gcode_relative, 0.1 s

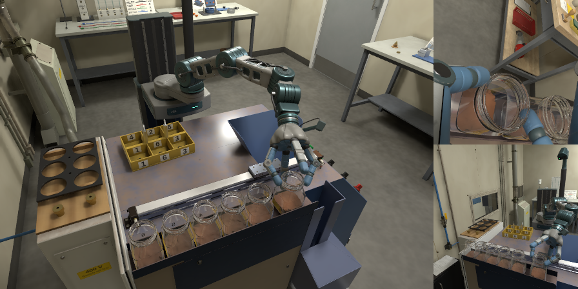R 906 98 146, 75 -36 -55, -43 -90 1, 55, tips 0 -37 157, 109 0 150, 0 37 157, -109 0 150. Base. Camera 1311 -326 696, -71 34 -62, 42 91 1

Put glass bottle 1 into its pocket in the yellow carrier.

G91 G1 X-2.2 Y1.5 Z14.4 A0.0 B0.0 C0.0 S40.9
M100 (index) 1.0 0.0 -1.5
M100 (middle) 0.0 1.1 0.0
M100 (ring) -1.0 0.0 -1.5
